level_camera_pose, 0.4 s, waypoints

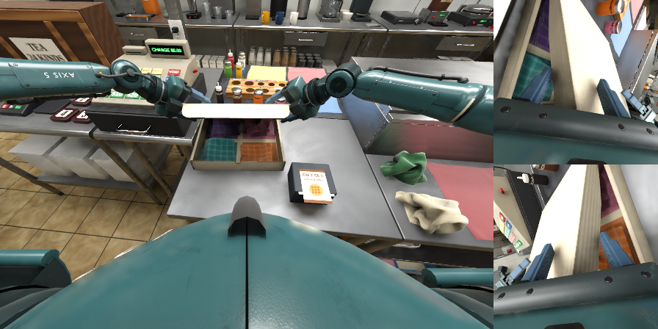R 101 320 478, -58 68 45, 69 70 -18, 74. L -157 318 481, 61 68 41, 70 -71 13, 73. Base. Head 0 52. Camera 492, 0 79 62, 100 0 0
R525580370442568545569570482074 L461579370561568541570429513073 B500500500 E500500

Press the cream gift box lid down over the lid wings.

R525587368444571543571568479072 L461586369559571539572432515071 E499500
